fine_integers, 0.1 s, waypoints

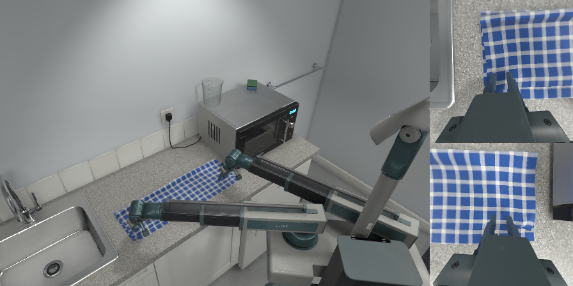R 449 538 937, 28 27 -92, 66 -75 -2, 24. L 75 908 936, 27 27 -92, 75 -66 3, 23. Camera -704 448 2107, 78 9 -62, 12 -99 0
44939,53776,93654,-27520,-10238,-5369,2354,7538,90778,93579,-26931,-12201,-5540,2305

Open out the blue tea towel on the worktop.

44849,53951,93495,-27333,-11233,-5225,2354,7730,90748,93400,-27333,-11362,-5189,2305
